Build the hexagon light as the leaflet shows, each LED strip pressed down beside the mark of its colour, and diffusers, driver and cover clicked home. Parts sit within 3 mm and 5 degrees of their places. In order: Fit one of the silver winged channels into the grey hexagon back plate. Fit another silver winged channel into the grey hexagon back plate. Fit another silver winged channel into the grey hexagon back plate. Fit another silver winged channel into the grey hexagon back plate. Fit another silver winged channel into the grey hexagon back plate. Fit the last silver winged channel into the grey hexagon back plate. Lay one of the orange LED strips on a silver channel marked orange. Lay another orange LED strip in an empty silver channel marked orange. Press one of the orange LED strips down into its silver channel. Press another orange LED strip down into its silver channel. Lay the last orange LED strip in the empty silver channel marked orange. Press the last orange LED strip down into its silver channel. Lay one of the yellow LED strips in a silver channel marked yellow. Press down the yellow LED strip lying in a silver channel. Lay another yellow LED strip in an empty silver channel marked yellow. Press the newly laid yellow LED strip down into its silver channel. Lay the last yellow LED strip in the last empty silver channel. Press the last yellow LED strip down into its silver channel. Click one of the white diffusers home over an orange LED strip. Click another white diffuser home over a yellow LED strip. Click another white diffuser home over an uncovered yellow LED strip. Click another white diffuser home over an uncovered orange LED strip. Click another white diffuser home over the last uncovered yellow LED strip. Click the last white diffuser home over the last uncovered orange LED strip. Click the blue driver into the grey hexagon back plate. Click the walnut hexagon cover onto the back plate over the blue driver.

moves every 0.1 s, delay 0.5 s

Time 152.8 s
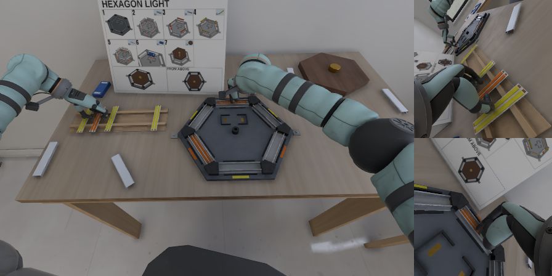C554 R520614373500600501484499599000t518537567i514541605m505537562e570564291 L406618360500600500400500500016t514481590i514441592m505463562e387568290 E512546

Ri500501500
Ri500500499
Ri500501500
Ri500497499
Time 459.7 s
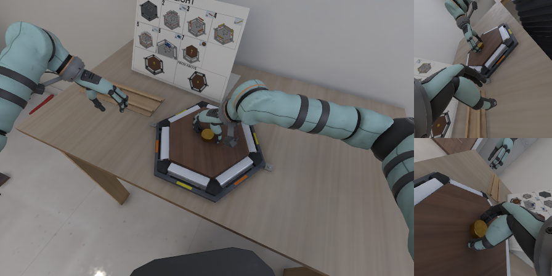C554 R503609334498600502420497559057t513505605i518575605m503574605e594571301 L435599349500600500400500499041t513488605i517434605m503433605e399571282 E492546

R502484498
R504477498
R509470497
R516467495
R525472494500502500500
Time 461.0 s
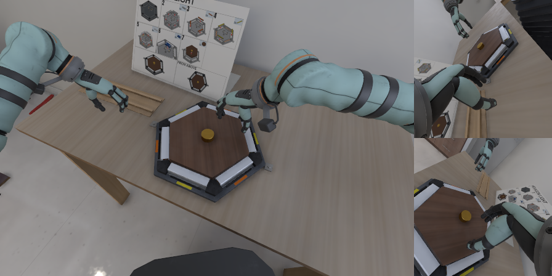C554 R521590330498600503426497567059t513504605i518575605m503576605e608555295 L435599349500600500400500499041t513488605i517434605m503433605e399571282 E492546

R539497490499514499500
R539497490499514499500
R538498491500514500500
R535498492500513500500
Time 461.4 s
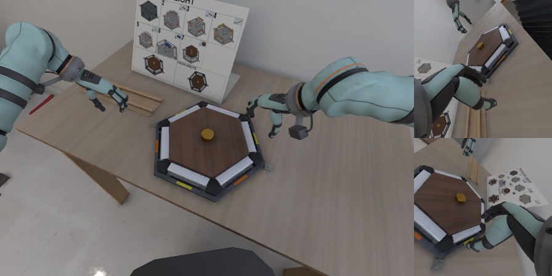C554 R538589326499600503441497581059t513504605i518575605m503576605e621547282 L435599349500600500400500499041t513488605i517434605m503433605e399571282 E492546

R533497493500512499500
R528498494500510499500
R522499494499509500500
R517499495499507500500
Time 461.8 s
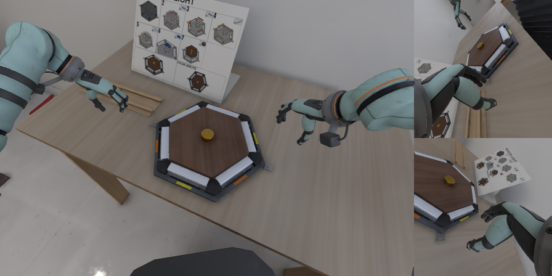C554 R555588322499600503460497592059t513504605i518575605m503576605e628534265 L435598349500600500400500499041t513488605i517434605m503433605e399571282 E492546

R513498496500505499500
R509499497500504499500
R506499498
R504499498500501500500
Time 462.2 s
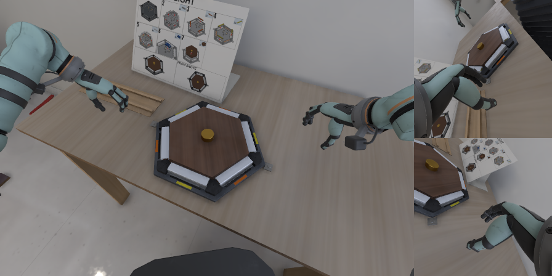C554 R569588320500600503477497597059t513504605i518575605m503576605e627518251 L435599349500600500400500499041t513488605i517434605m503433605e399571282 E492546

R502499498
hold
hold
hold
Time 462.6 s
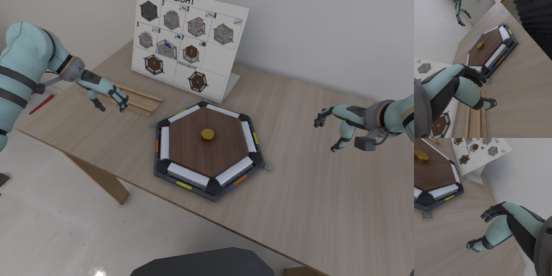C554 R574588319500600502484498599059t513504605i518575605m503576605e625513247 L435599349500600500400500499041t513488605i517434605m503433605e399571282 E492546

hold
hold
hold
hold
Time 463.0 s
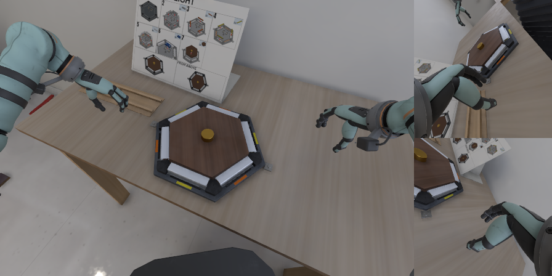C554 R575588318500600502485498599059t513504605i518575605m503576605e625512246 L435599349500600500400500499041t513488605i517434605m503433605e399571282 E492546

hold
hold
hold
hold
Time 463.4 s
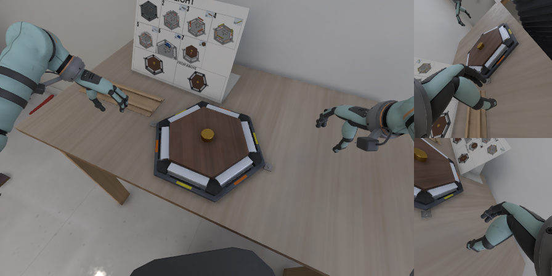C554 R575588318500600502485498599059t513504605i518575605m503576605e625512246 L435599349500600500400500499041t513488605i517434605m503433605e399571282 E492546

hold
hold
hold
hold
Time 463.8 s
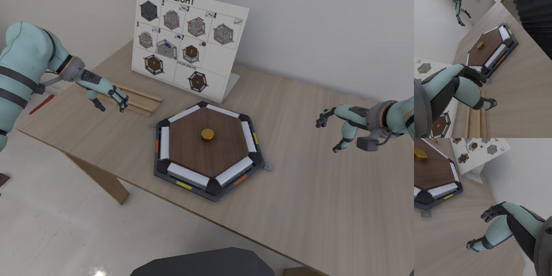C554 R575588318500600502485498599059t513504605i518575605m503576605e625512246 L435599349500600500400500499041t513488605i517434605m503433605e399571282 E492546

done
